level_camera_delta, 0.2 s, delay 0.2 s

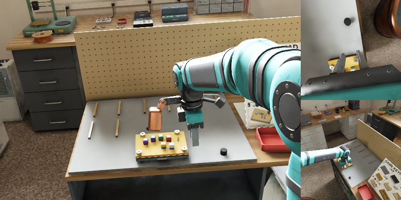R 102 600 811, 6 100 0, 4 0 -100, 34. Base. Camera 1412, -3 49 87, 100 6 0

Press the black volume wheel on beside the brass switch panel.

R576503495500500507500 B500500500
